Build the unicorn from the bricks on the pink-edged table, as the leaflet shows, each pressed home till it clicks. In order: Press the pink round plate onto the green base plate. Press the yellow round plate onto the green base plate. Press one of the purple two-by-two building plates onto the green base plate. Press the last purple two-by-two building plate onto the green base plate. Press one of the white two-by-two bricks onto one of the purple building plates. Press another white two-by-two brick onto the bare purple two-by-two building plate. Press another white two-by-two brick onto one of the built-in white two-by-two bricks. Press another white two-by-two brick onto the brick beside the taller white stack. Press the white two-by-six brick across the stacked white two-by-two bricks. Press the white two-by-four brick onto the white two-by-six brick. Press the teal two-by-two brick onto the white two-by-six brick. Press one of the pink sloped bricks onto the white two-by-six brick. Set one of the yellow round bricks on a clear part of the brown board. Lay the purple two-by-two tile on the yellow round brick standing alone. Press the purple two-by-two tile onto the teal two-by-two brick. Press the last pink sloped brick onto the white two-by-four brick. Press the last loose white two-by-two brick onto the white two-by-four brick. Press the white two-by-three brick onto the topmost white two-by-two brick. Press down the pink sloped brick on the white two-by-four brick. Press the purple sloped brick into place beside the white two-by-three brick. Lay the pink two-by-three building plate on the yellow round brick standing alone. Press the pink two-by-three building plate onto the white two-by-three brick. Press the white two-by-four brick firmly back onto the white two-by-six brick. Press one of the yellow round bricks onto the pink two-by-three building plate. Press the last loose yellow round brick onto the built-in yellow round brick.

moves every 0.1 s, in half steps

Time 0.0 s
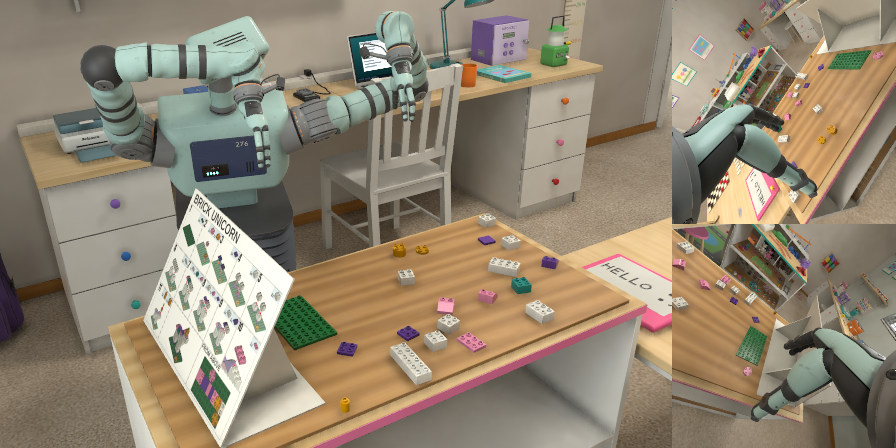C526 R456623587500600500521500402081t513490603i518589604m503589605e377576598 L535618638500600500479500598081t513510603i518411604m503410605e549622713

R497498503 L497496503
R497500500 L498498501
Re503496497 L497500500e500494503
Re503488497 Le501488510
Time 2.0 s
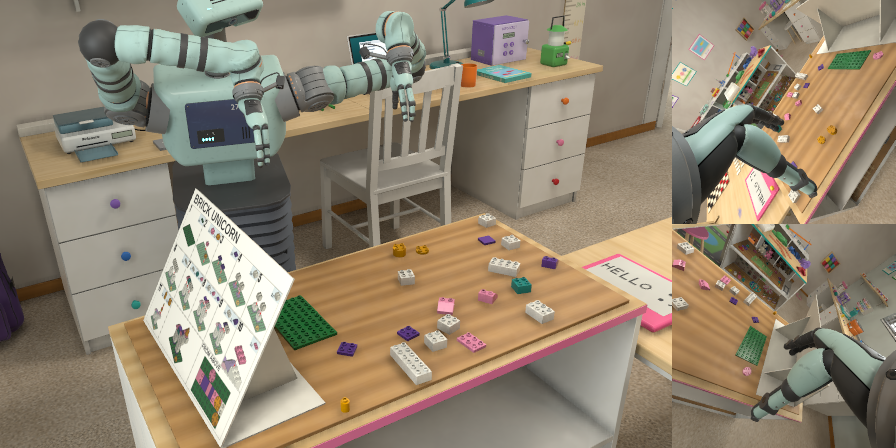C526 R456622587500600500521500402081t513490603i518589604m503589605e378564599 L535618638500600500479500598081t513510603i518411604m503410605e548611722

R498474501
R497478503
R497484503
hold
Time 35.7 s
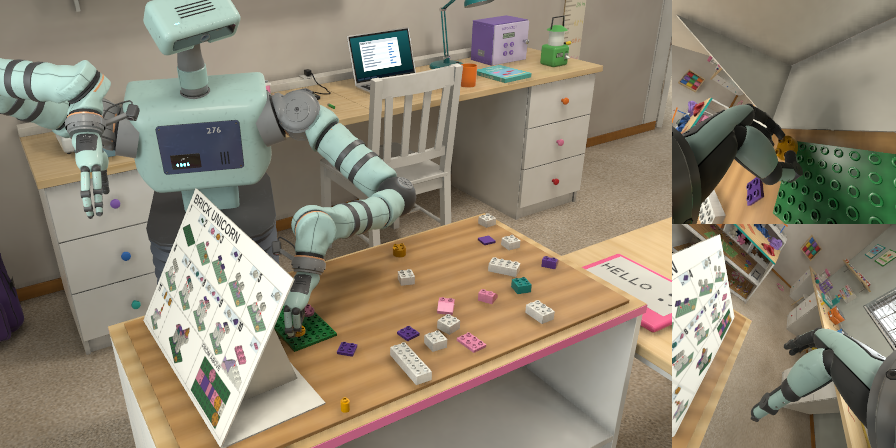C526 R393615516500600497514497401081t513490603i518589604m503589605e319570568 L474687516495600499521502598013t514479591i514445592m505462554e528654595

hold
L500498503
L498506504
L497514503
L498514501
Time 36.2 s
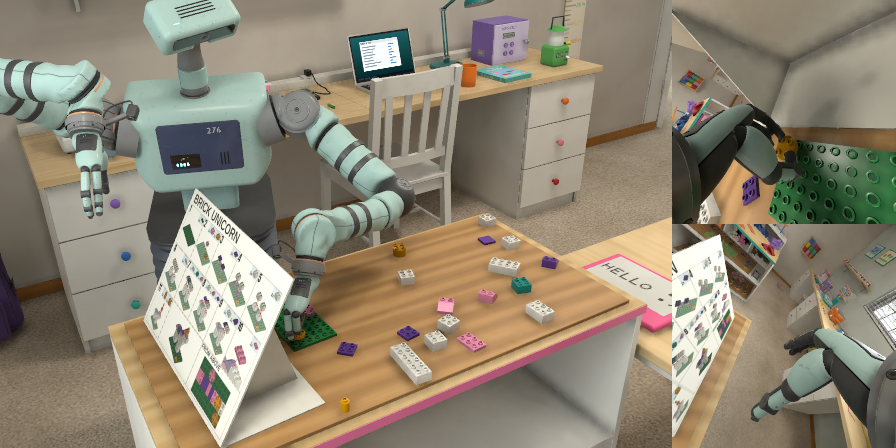C526 R393615516500600497514497401081t513490603i518589604m503589605e319570568 L473690516495600499521502598013t514479591i514445592m505462554e527655596

L498512501
L498510501
L500506503
hold
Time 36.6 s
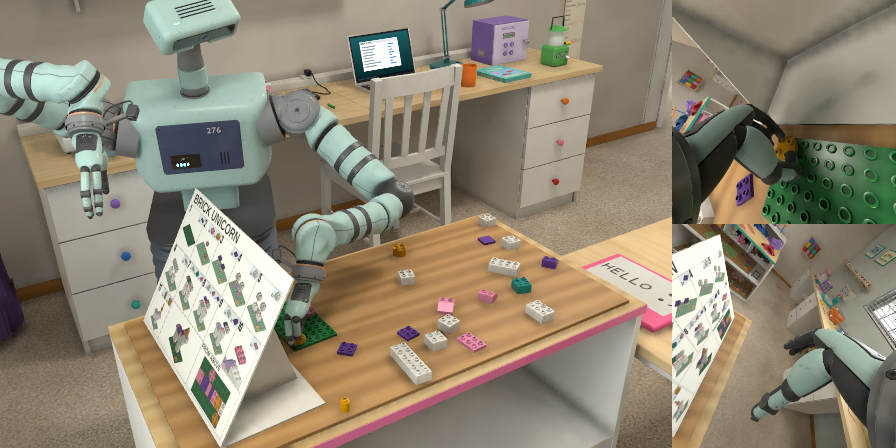C526 R393615516500600497514497401081t513490603i518589604m503589605e319570568 L473692516495600499521502598013t514479591i514445592m505462554e527656597

hold
L498498501t500497500i500503500
Lt500500501i499498501m500501508
Li500499501
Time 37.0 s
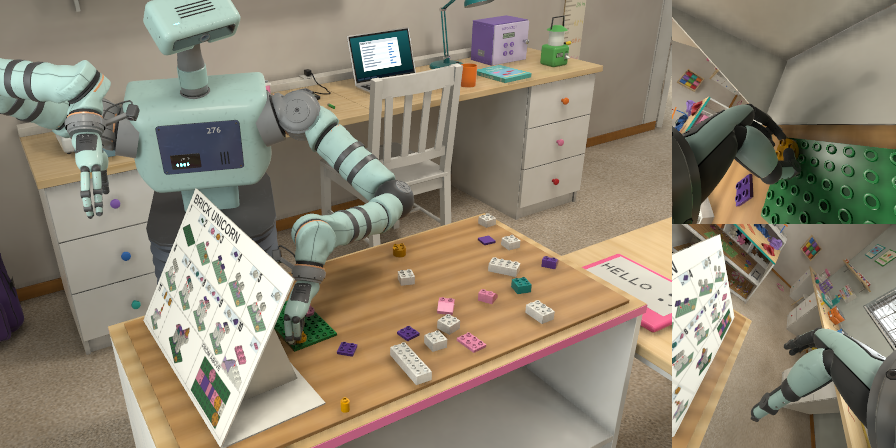C526 R393615516500600497514497401081t513490603i518589604m503589605e319570568 L473692516495600499521502598007t514475590i515449591m505463558e527656597

Lt500497500i500501500m500501504
Lm500500498
L501492502
L500488500499498498500m500500497
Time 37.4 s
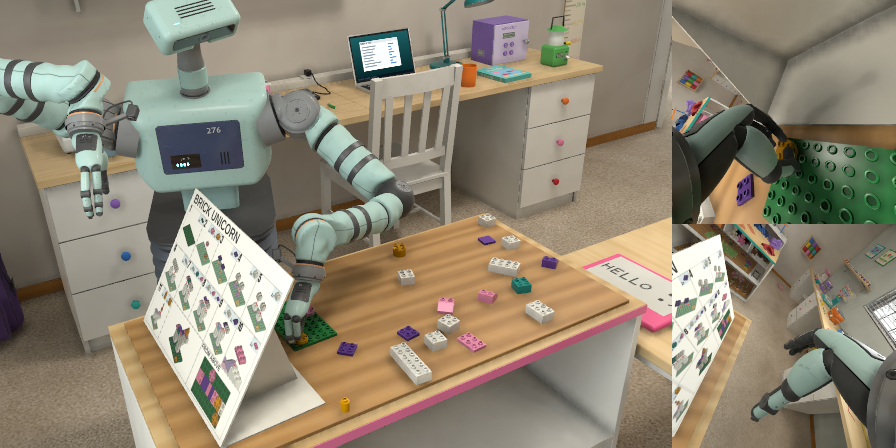C526 R393615516500600497514497401081t513490603i518589604m503589605e319570568 L473692516495600499521502598003t514473590i515450591m505464558e527656596

L496490498497488497500t501500500i500499500
L493496495497476497500t500502501i499497501m500500505
L496502495499482498500
L497508500499494498500
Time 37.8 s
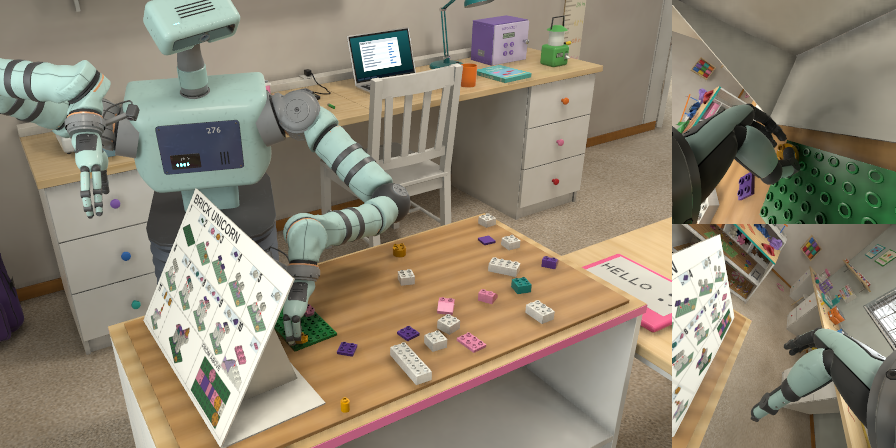C526 R393614516500600497514497401081t513490603i518589604m503589605e319570568 L473692515497600498509503600006t514474590i515447592m506464562e525657595

L500508503i500499500
hold
hold
hold
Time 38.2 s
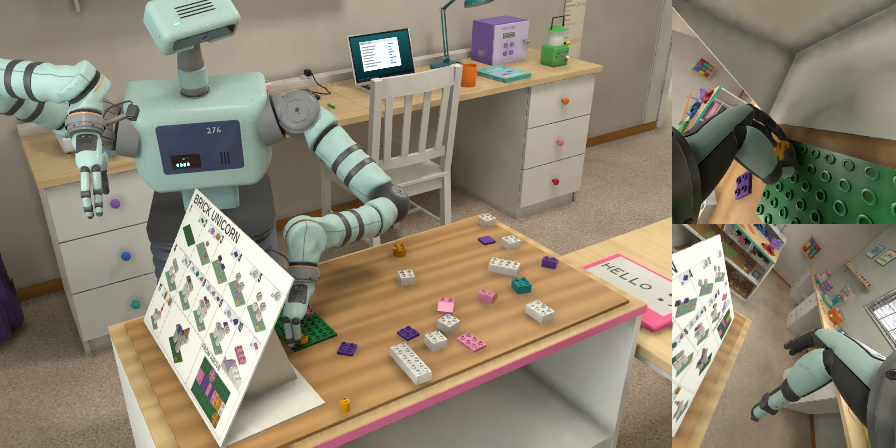C526 R393615516500600497514497401081t513490603i518589604m503589605e319570568 L473693515498600497509503600007t514475590i515447592m506464563e524658595

hold
hold
hold
hold
hold
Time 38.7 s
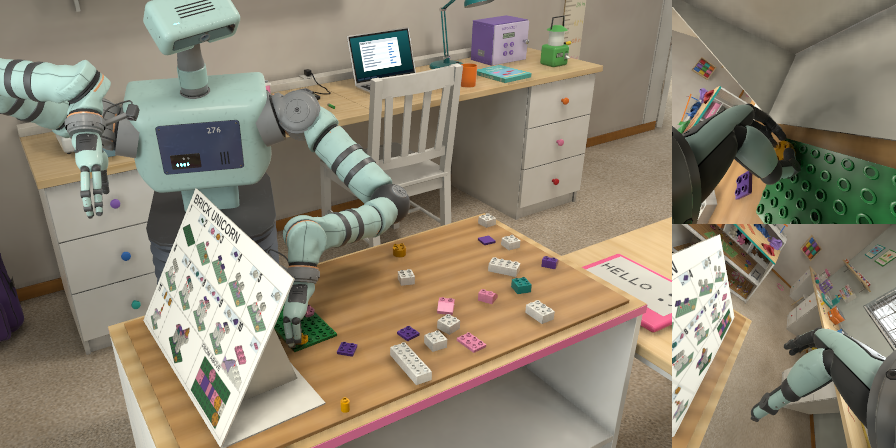C526 R393614516500600497514497401081t513490603i518589604m503589605e319570568 L473693515498600497509503600007t514475591i515446592m506464563e524658595

L500492500
L498488501500502500500
L494490500504512502500
L493494498507520502500
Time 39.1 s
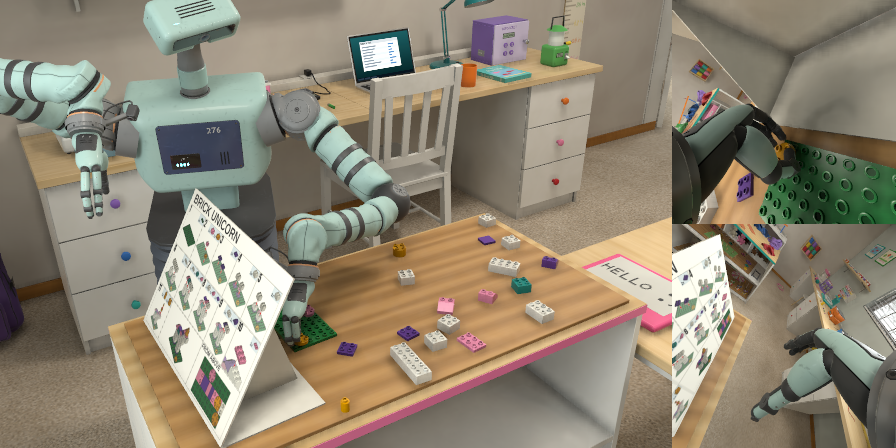C526 R393615516500600497514497401081t513490603i518589604m503589605e319570568 L472692515497600498511502599007t514475591i515446592m505464563e525657594

L496502498504514502500
L498508501
L500506503
L498502501
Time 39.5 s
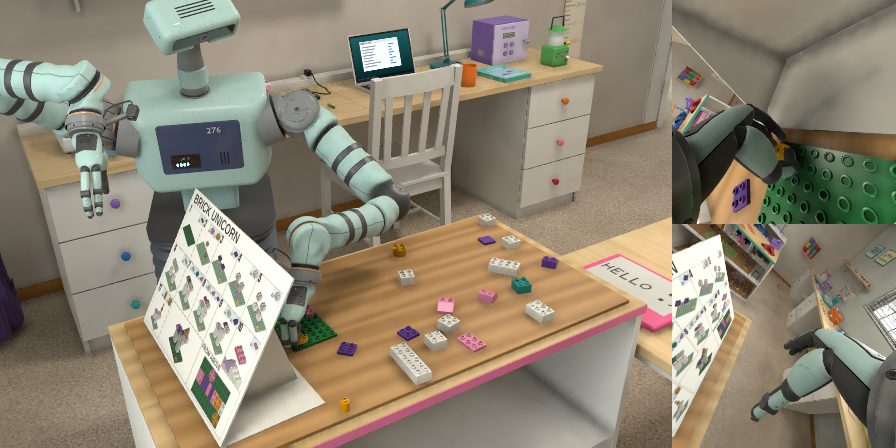C526 R393614516500600497514497401081t513490603i518589604m503589605e319570568 L472693515496600501519500598007t514475591i515446592m506464563e525657594

hold
hold
hold
hold
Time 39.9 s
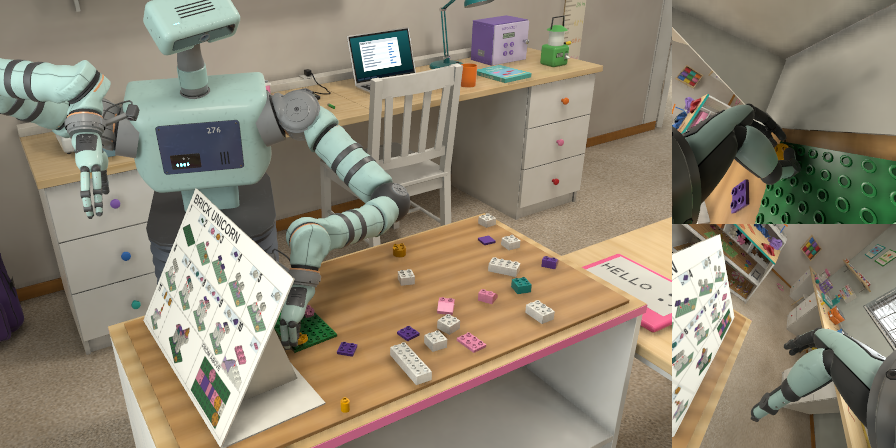C526 R393615516500600497514497401081t513490603i518589604m503589605e319570568 L472693514496600501519500598007t515475591i515446592m506464563e525657594

hold
hold
hold
hold
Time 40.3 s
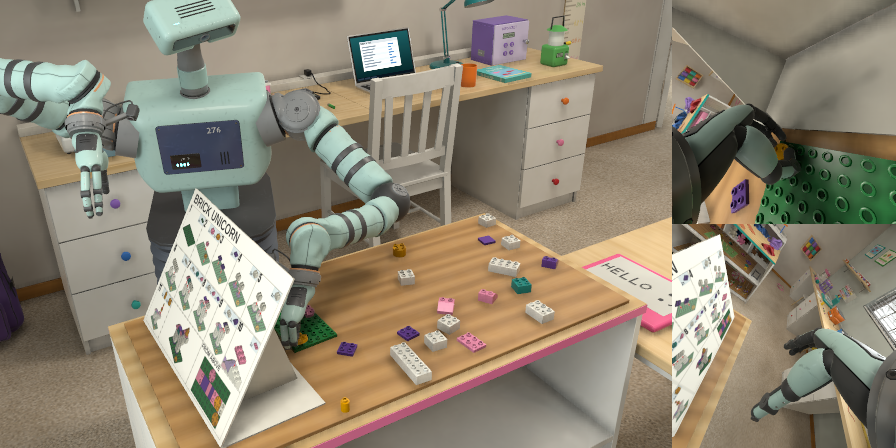C526 R393614516500600497514497401081t513490603i518589604m503589605e319570568 L472693514496600501519500598007t515475591i515446592m506464563e525657594

hold
hold
L500492503
L500486503500502500500
L497488497502508499500
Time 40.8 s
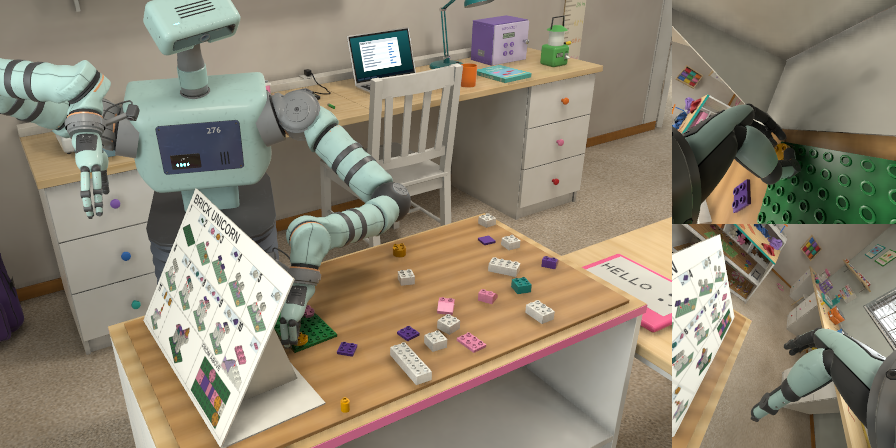C526 R393615516500600497514497401081t513490603i518589604m503589605e319570568 L472693514496600501519500598007t514475591i515446592m506464563e525656594

L495494494502512499500
L495502497500510500500
L498510501
hold
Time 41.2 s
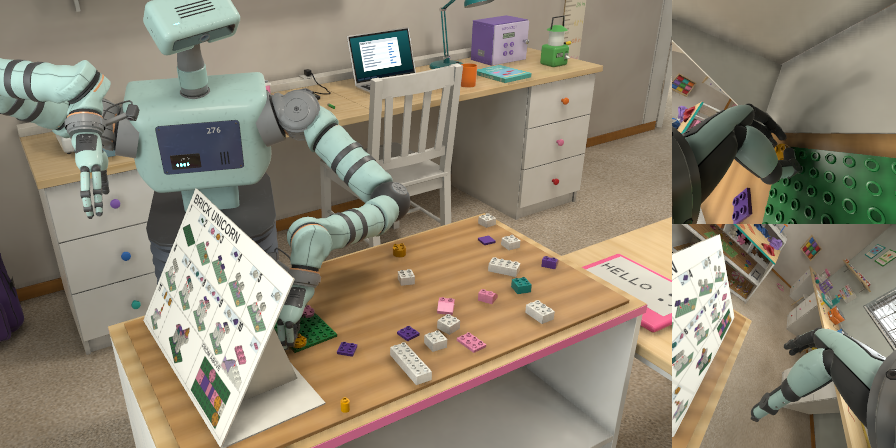C526 R393615516500600497514497401081t513490603i518589604m503589605e319570568 L471693513497600502526499597007t515474590i515446592m506464563e524656593

L501504502
hold
hold
hold
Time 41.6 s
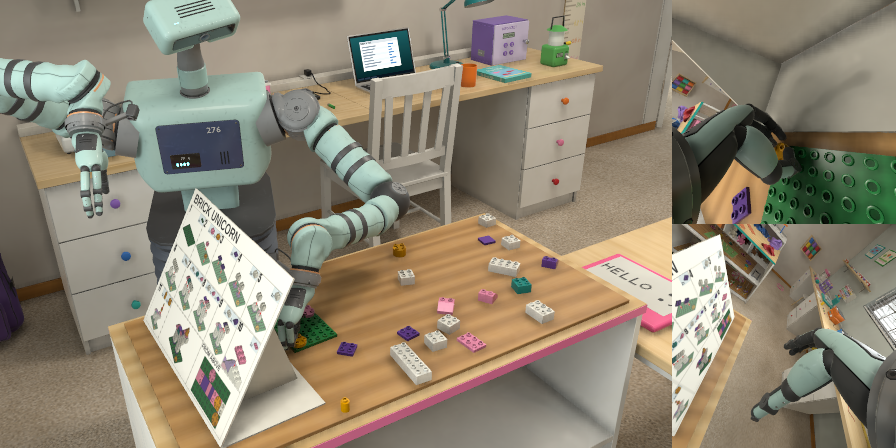C526 R393614516500600497514497401081t513490603i518589604m503589605e319570568 L471693514497600502526499597007t515474589i515446592m506464563e524656593

hold
hold
hold
hold
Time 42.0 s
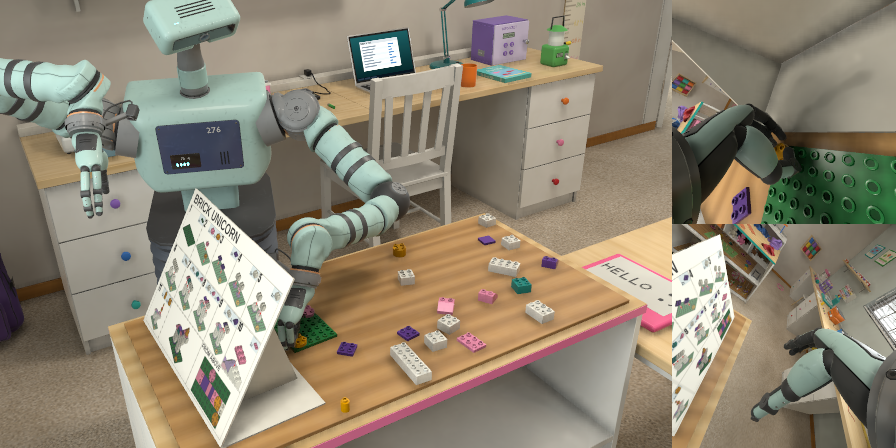C526 R393614516500600497514497401081t513490603i518589604m503589605e319570568 L471693514497600502526499597007t515474589i515446592m506464563e524656593

hold
hold
hold
hold
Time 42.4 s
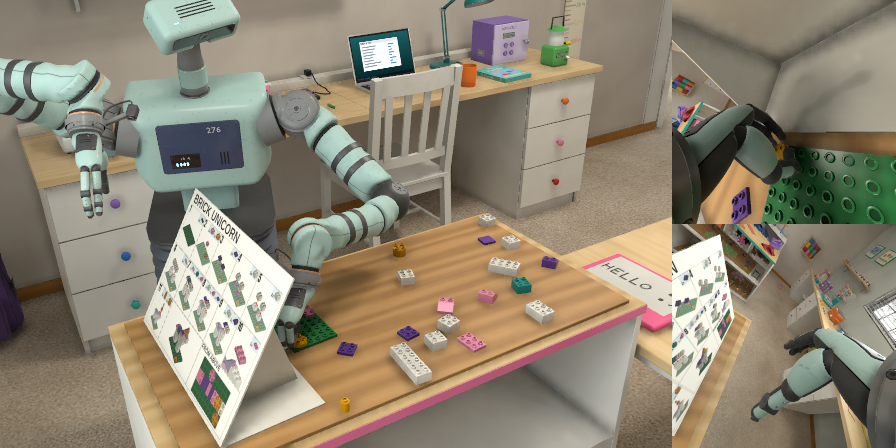C526 R393614516500600497514497401081t513490603i518589604m503589605e319570568 L471693514497600502526499597007t515474589i515446592m506464563e524656593

L500504500
L500506500t500504501i500497500
L501504502t499509502i499492500
L501500502t499506502i499497500
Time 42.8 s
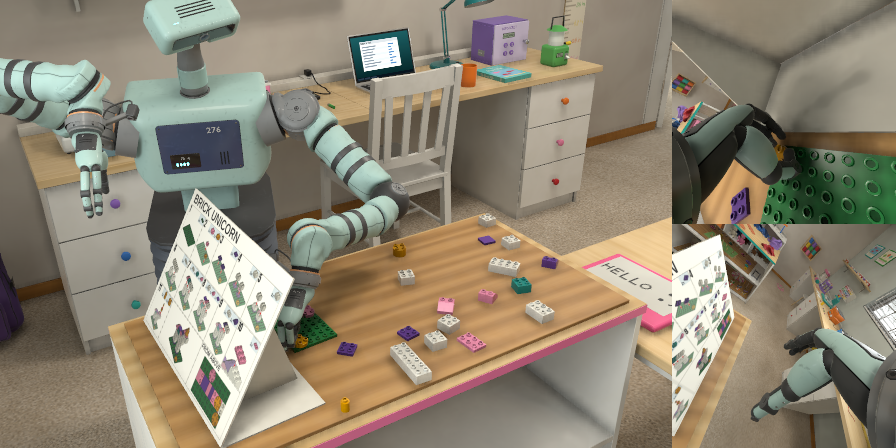C526 R393615516500600497514497401081t513490603i518589604m503589605e319570568 L471694513497600502526499597012t514478590i515443592m505464563e524656593

Lt499506501i499494500
Lt499508500i499491500
Lt499508500
hold
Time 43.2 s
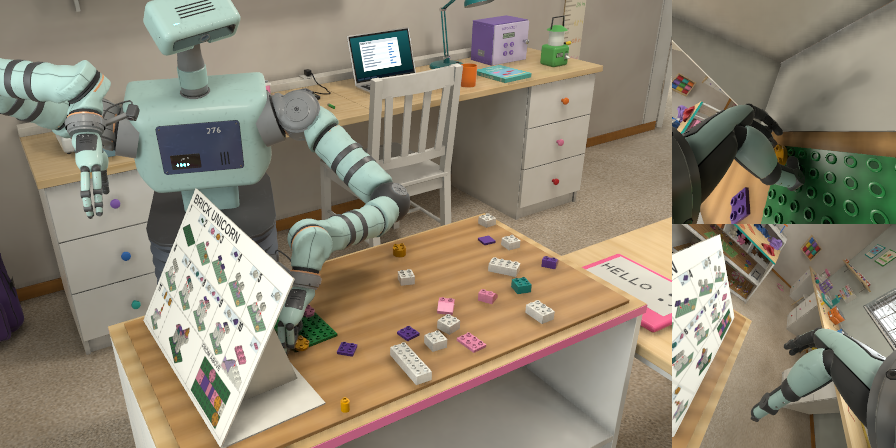C526 R393614516500600497514497401081t513490603i518589604m503589605e319570568 L471693513497600502526499597025t513487591i513434592m505464563e524656593

hold
hold
L500496503
L500492503
L498488501
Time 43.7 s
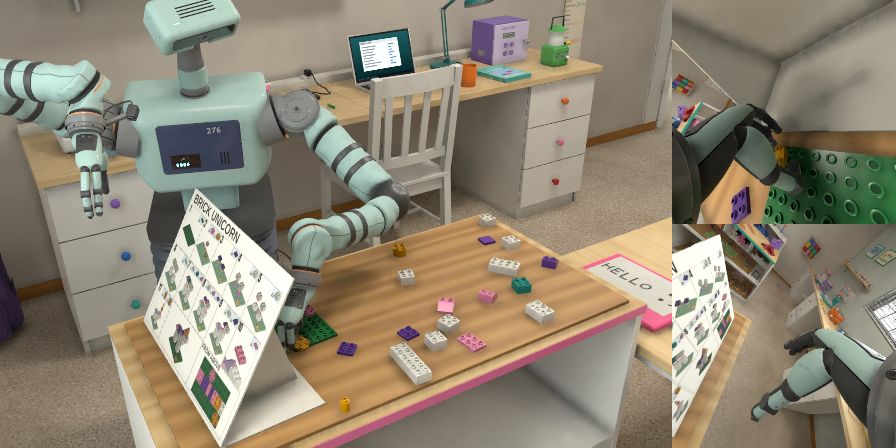C526 R393615516500600497514497401081t513490603i518589604m503589605e319570568 L471693513497600502526499597029t513489591i513432592m505464563e525656593

L498482501
L500476503
L500472503
L500474503
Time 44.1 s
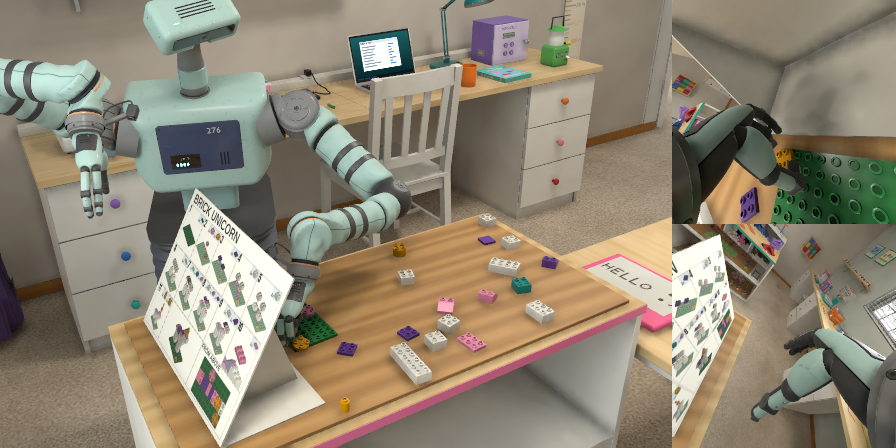C526 R393614516500600497514497401081t513490603i518589604m503589605e319570568 L471689514497600502526499597029t513489591i513432592m505464563e525654592

L498480501
hold
L501494502
L501496502
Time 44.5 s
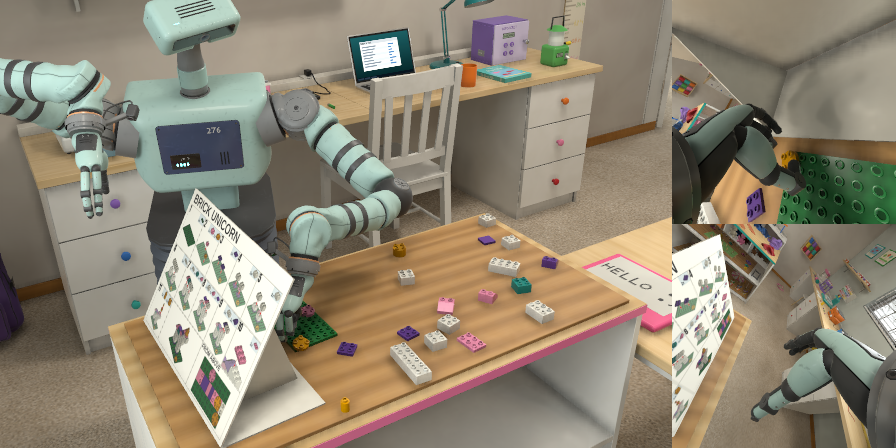C526 R393615516500600497514497401081t513490603i518589604m503589605e319570568 L471686513497600502526499597029t513489591i513432592m505464563e526653592

hold
hold
Lt512493503i500494502m499500505
Lt533477501i501478505m498491526
Lt544460491i505459497m498455542
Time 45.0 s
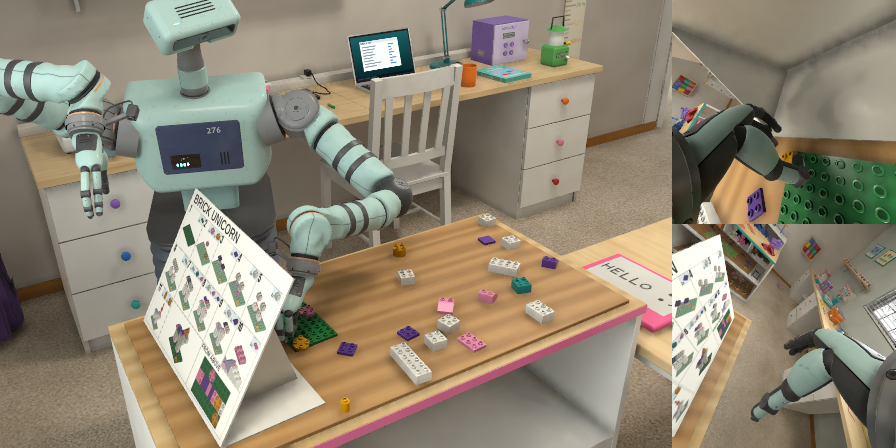C526 R393614516500600497514497401081t513490603i518589604m503589605e319570568 L471686513497600502526499597026t526483594i513424595m505464571e526653592

Lt534447478i508457488m498418524
Lt508445471i507471486m500418496
Lt493460475i505487490
Lt486478486i502498498m501489493
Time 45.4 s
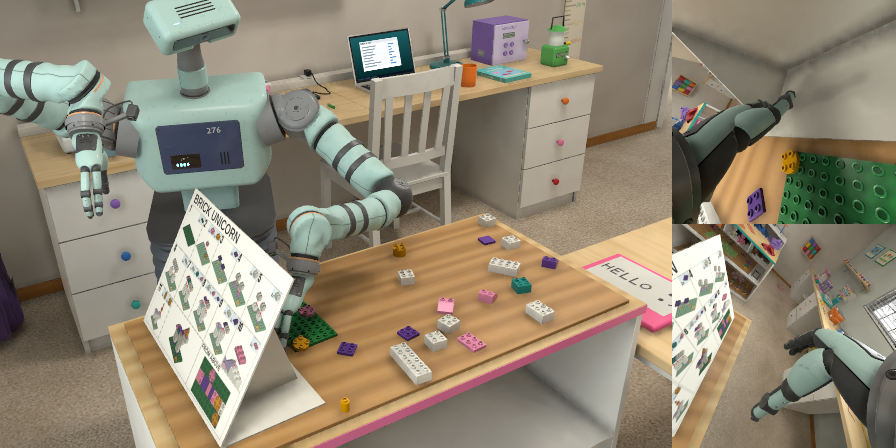C526 R393615516500600497514497401081t513490603i518589604m503589605e319570568 L471686513497600502526499597030t559422566i521381583m503377592e526653592

Lt491495499i498509509m500505504
Lt494509508i493533522m499536516
Lt490523512i492559523m500572500
Lt481534508i496564513m502576470
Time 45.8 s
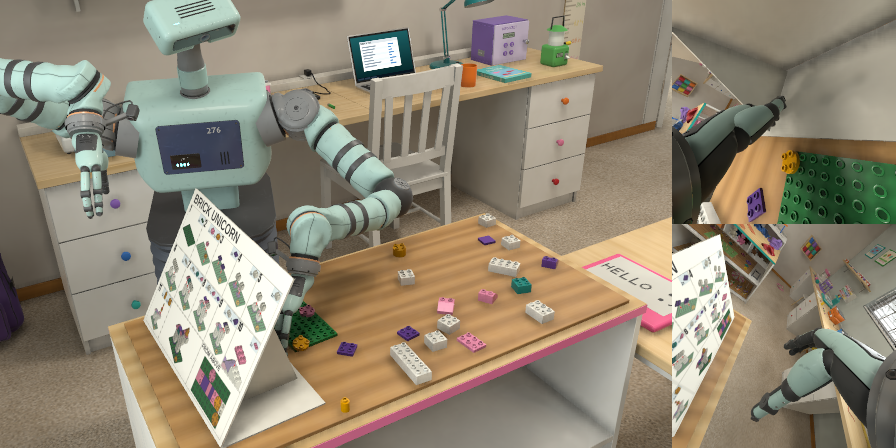C526 R393615516500600497514497401081t513490603i518589604m503589605e319570568 L471686513497600502526499597000t546424571i515411604m503414605e526653592

Lt473536498i500549501m503549459
Lt480526494m502517471
Lt487516495i500509498
Li500503499m500501495
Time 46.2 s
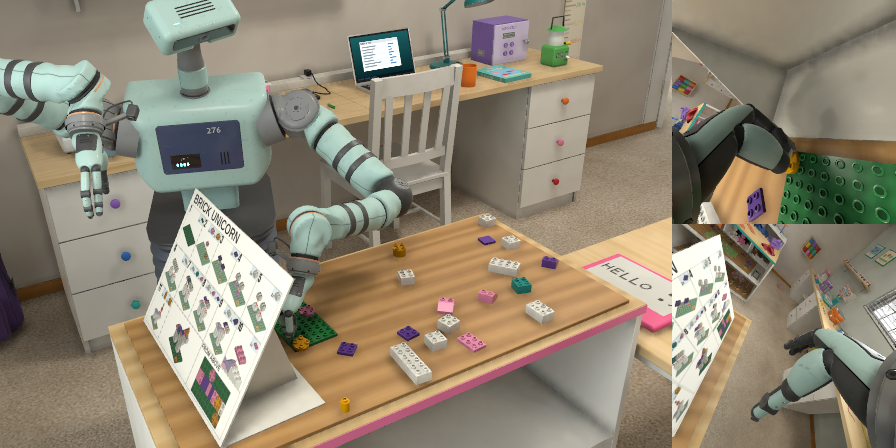C526 R393614516500600497514497401081t513490603i518589604m503589605e319570568 L471686513497600502526499597000t523458571i514457606m505463566e526653592

hold
L500492503500494500500t499501499
L500486503499486498500t499501499
L505482503497476497500
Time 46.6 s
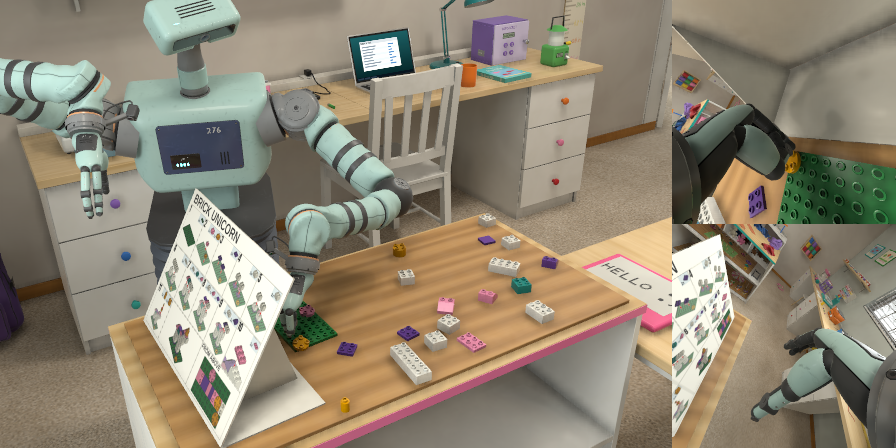C526 R393615516500600497514497401081t513490603i518589604m503589605e319570568 L471685513497600501521499598000t518462568i514459605m505464562e525652591

L511482504496470498500
L515486503497468497500
L517492501497472497500
L513494503497480497500
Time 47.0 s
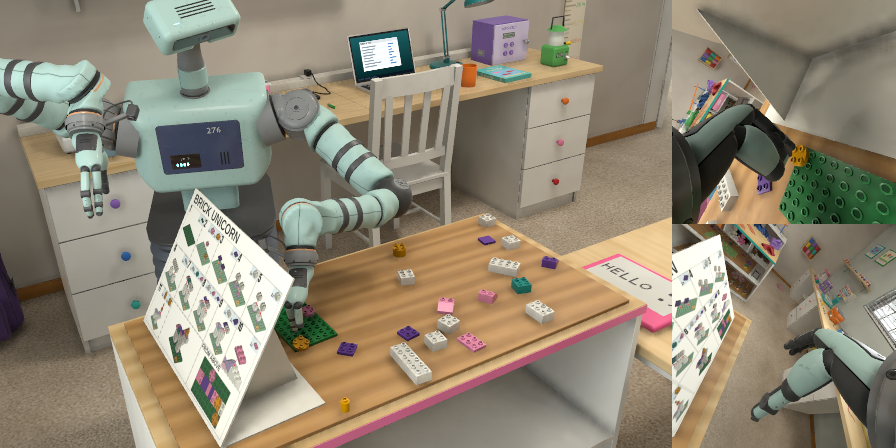C526 R393614516500600497514497401081t513490603i518589604m503589605e319570568 L474683514499600499498501600000t518463568i514459605m505464562e525652591

L510496502499488498500
hold
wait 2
Lt500500502i500498501
Lt499502515i498486503
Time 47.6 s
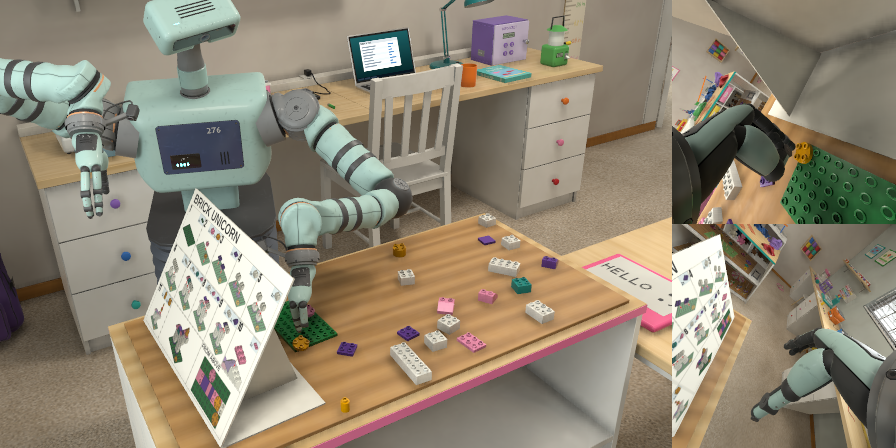C526 R393615516500600497514497401081t513490603i518589604m503589605e319570568 L476683514499600498493502600000t518463568i514459605m505464562e525653591

Lt497516532i498469503
Lt496536534i499459499
Lt496544521i500467497
Lt498532506i500479496
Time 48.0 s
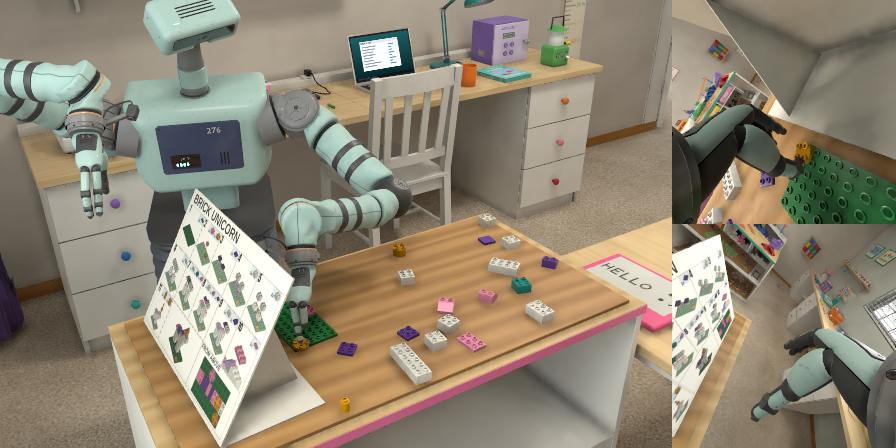C526 R393615516500600497514497401081t513490603i518589604m503589605e319570568 L476683514499600498493502600038t514493605i513422607m505464562e525653591

Lt499517498i500489497
Lt500507498
hold
hold
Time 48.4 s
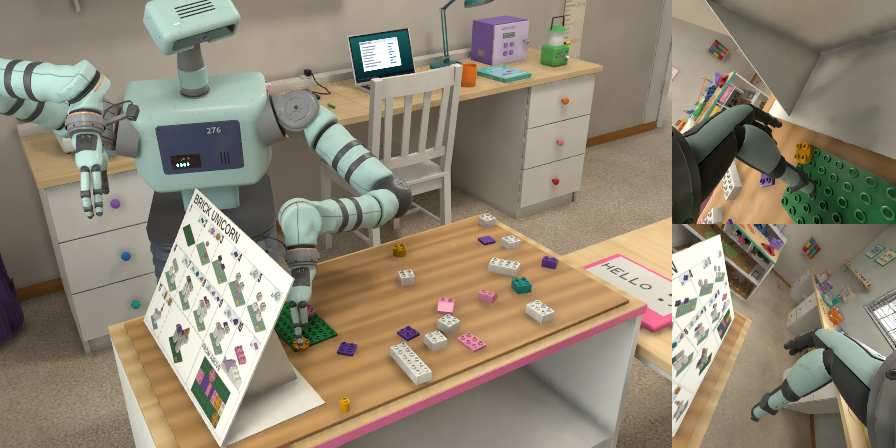C526 R393615516500600497514497401081t513490603i518589604m503589605e319570568 L476683514499600498493502600060t513510603i513411604m505464562e525653591

L500498503499506498500t500492500i500506501
L500500503500512497500t500488497i500511498
L498502501502514499500t500485490i500511494
L498502501500512500500t500487487i500512487
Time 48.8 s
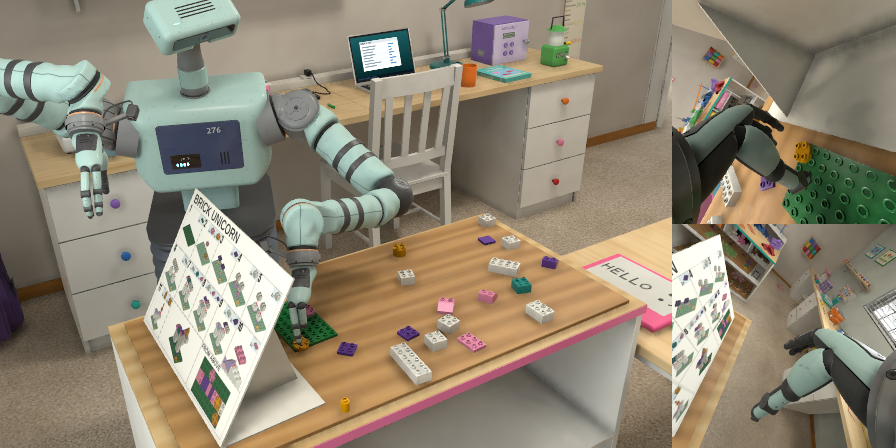C526 R393614516500600497514497401081t513490603i518589604m503589605e319570568 L476684514501600498500502600042t513498601i513423602m505464562e526652592

Lt500489490i500511489
L500496503500502500500t500494495i501510493
Li500503498
L498500501t500498499
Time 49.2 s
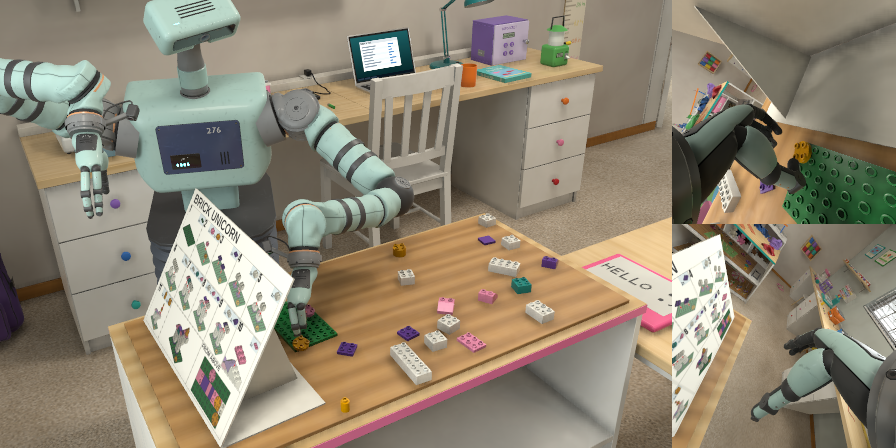C526 R393615516500600497514497401081t513490603i518589604m503589605e319570568 L476684514500600498503502600026t513488591i513434592m505464562e526652592

L498522501t500496499i500502499m500500499
L500542503t500498500i500502500m500500501
L500536503t500499500i500502500m500500499
L500522503t500497499i500504499m500500498
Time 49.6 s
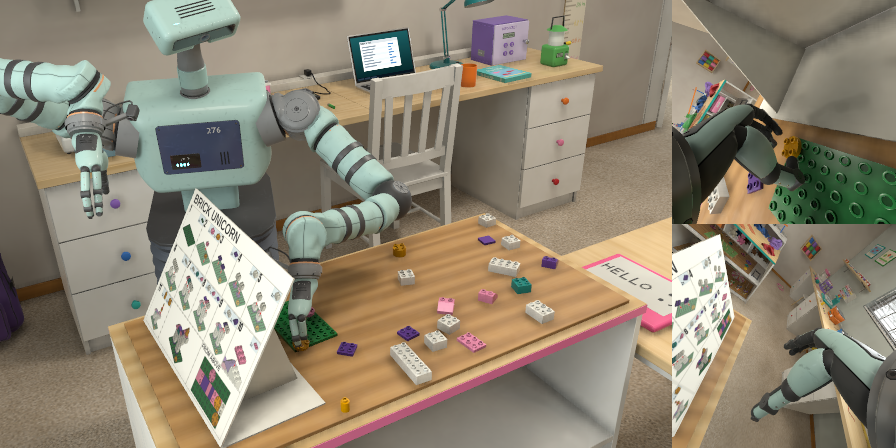C526 R393615516500600497514497401081t513490603i518589604m503589605e319570568 L475691514500600499503501600023t513485590i513436591m505464562e525655593

L500512503t500501500i500501500m500499500
L498506501t500501500i500499500m500500501
hold
hold
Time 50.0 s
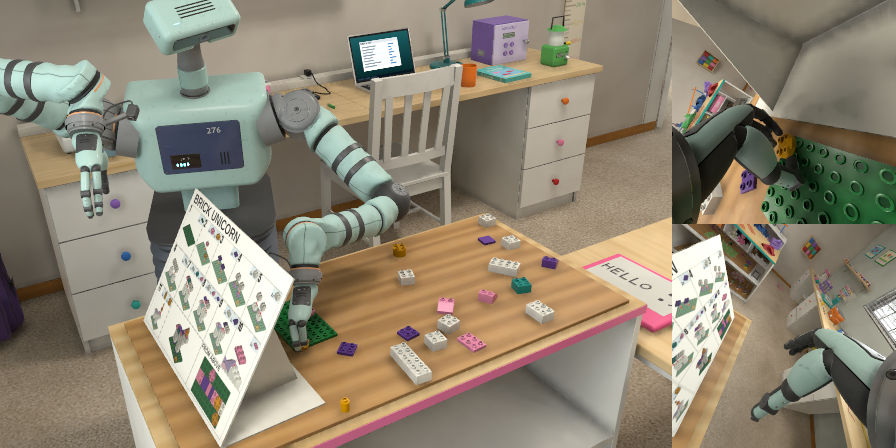C526 R393615516500600497514497401081t513490603i518589604m503589605e319570568 L475693514500600498503501600023t513485590i513436591m505463562e525657594

Lt500498500i500503500
Lt501492500i501509500
Li500504500
Lt500498500m500500499
Lt500498499i500502499m500500497
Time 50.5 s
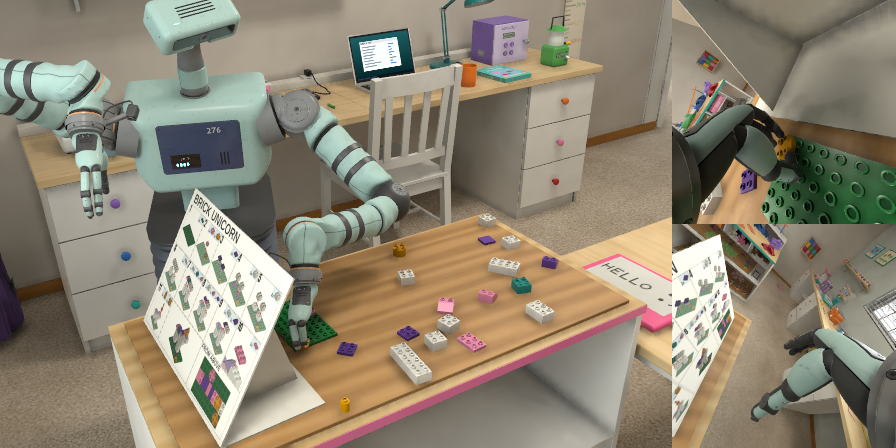C526 R393614516500600497514497401081t513490603i518589604m503589605e319570568 L475693514500600498503502600015t514479590i514441591m505463562e525657594

hold
Lt500501500i500502500m500500501
Lt501497501i501504501
Li500504501
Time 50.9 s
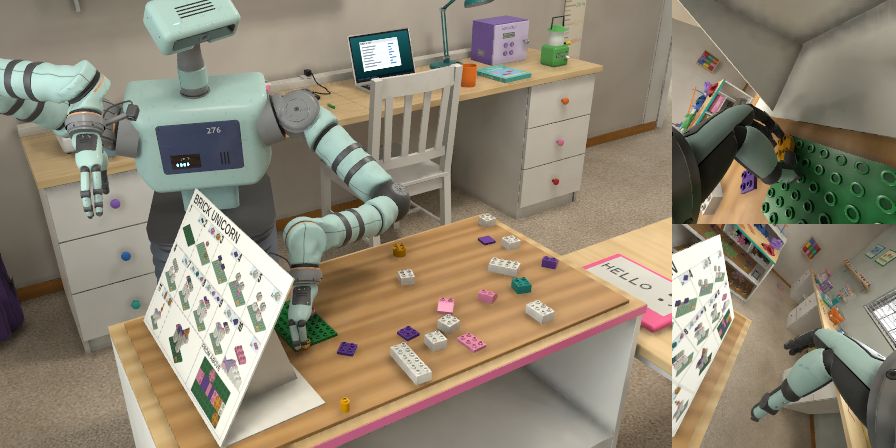C526 R393615516500600497514497401081t513490603i518589604m503589605e319570568 L475693514500600498503502600013t514479590i514443591m505464561e525656594

Lt501496500
Lt500500499i500501500
L500494503t500498499i501503499m500500499
L500490503t500497499i501504499m500500497
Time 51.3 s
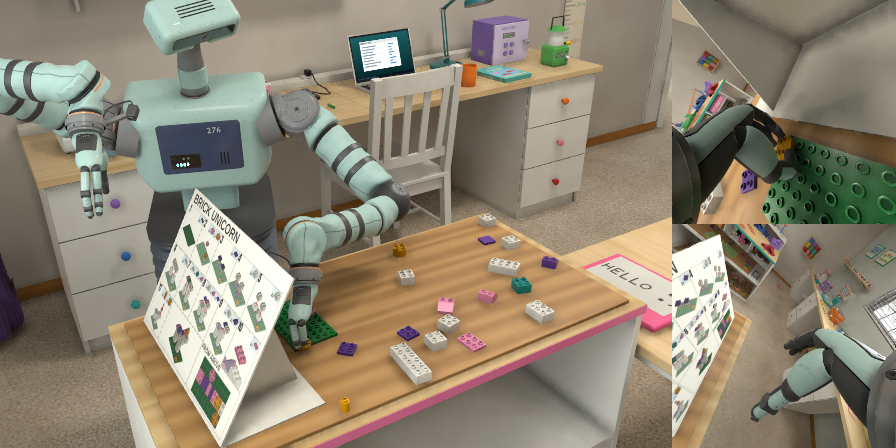C526 R393615516500600497514497401081t513490603i518589604m503589605e319570568 L475693514500600498503502600009t515476590i515446591m505463562e525656594

L501486502t500498499i500503499
L501482502t500498499i500502499m500500497
L498480501t500498500m500500497
L498480501
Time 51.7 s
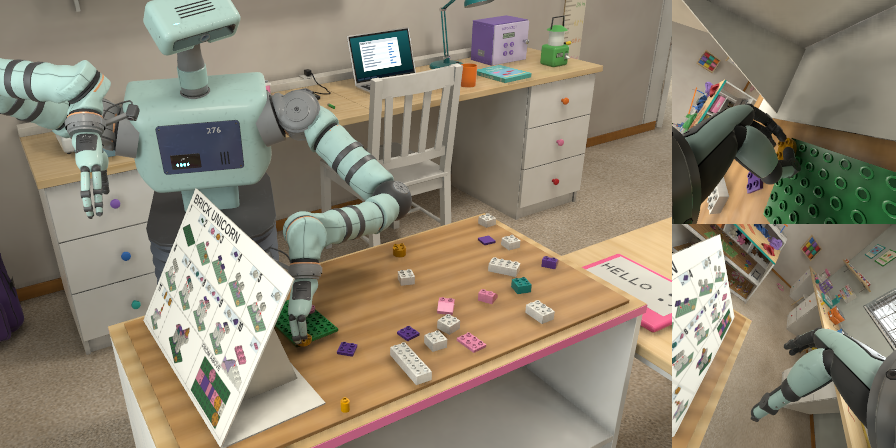C526 R393614516500600497514497401081t513490603i518589604m503589605e319570568 L475690514500600498503502600005t515474590i515450590m505463558e525655593

L500484503t500501501i499497501m500500505
L500490503m500500505
hold
hold
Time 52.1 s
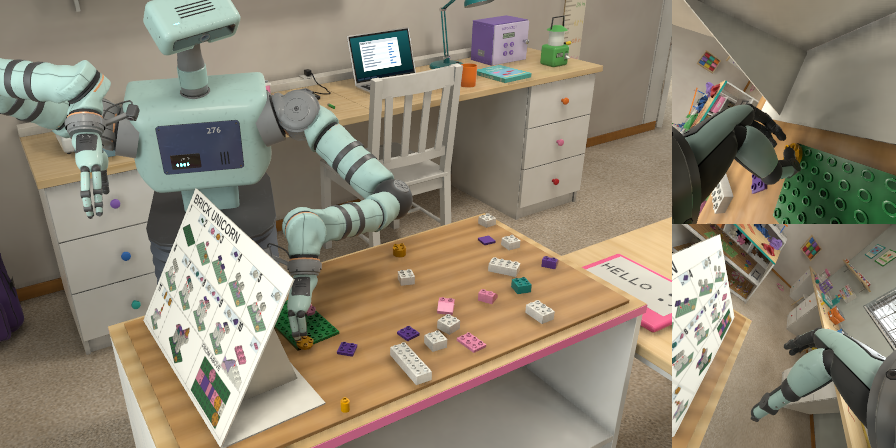C526 R393615516500600497514497401081t513490603i518589604m503589605e319570568 L475688514500600498503502600007t515474590i515447591m505463562e526654593

hold
L501488502500496500500t499506500i499494500
L501480502500490500500t499511500i499489500
L501474504498482501500
